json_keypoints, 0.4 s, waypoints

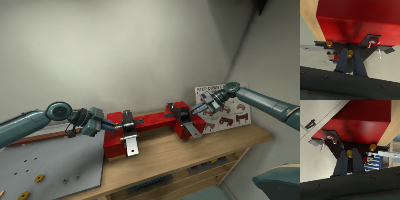R 487 -384 171, 24 71 -67, -93 -2 -36, 14. L 482 50 171, 13 -70 -70, 99 1 17, 14. Base. Head -15 31. Camera 116 -24 519, 83 -23 -52, -27 -96 0
{"right": {"points": [458.4, -468.4, 251.0, 502.8, -383.4, 176.9, 471.4, -384.1, 164.9]}, "left": {"points": [467.0, 134.0, 254.7, 498.9, 49.8, 173.6, 465.8, 49.4, 167.9]}, "base": [0.0, 0.0, 0.000], "head": [-0.269, 0.541]}

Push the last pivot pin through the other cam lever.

{"right": {"points": [457.6, -447.0, 250.7, 495.7, -361.9, 174.4, 476.7, -362.4, 167.2]}, "left": {"points": [467.1, 112.7, 254.6, 492.6, 28.3, 172.7, 472.6, 28.0, 169.2]}, "base": [0.0, 0.3, 0.000]}
